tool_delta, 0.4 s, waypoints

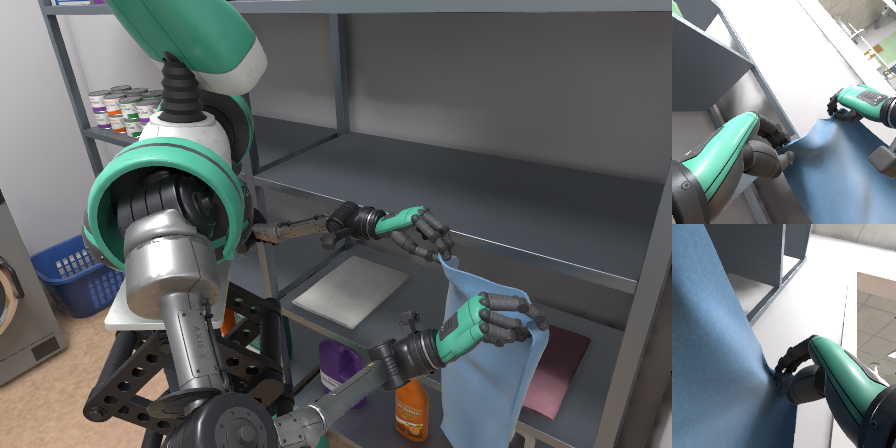R 252 472 541, 98 13 -17, 14 -99 0, 2, tips 14 41 122, 24 58 125, 6 57 125, -11 43 56, -22 42 51. L 160 473 744, 69 54 -49, -47 84 26, 0, tips 18 -42 123, 24 -57 126, 6 -53 123, -10 -43 56, -22 -42 51. Camera 872, -3 47 88, 100 7 0

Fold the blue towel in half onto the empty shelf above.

R499539494501501499498t502512496i498491497m500493497r501499500l501499501 L502467479499501499500t499487495i498509497m500502498r500500500l501501501
